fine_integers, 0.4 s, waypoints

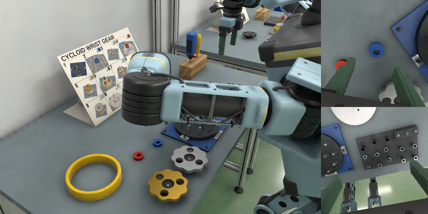R 383 -201 268, 0 0 -100, 0 -100 0, 110. L 469 183 104, 0 0 -100, -77 -64 0, 60. Base. Camera 12 855 688, 46 -70 -54, -84 -54 0
38281,-20098,26825,-31413,0,3,11000,46873,18331,10385,28402,-13374,-4,6013,0,0,0

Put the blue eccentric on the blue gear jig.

38294,-20079,26847,-31413,-2,-2,11000,46551,18302,7794,30358,-8205,-1,6013,-17,-6,1
